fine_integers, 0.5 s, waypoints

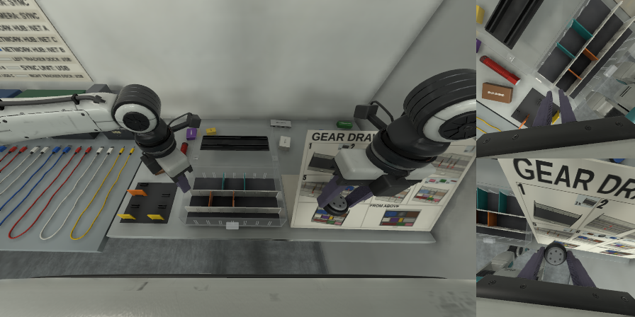R 299 -234 156, 0 0 -100, 0 -100 0, 56. L 371 162 103, 0 -1 -100, -70 -71 0, 17. Base. Head 0 52. Camera 145 0 518, 62 0 -79, 0 -100 0
29899,-23365,15619,-31407,9,-26,5602,37081,16167,10310,29046,-11840,49,1675,0,0,0,9,9065

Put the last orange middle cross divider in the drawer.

29913,-23386,15655,-31404,24,-36,4917,38211,28410,9783,24266,-19969,-55,1675,10,0,0,27,9060
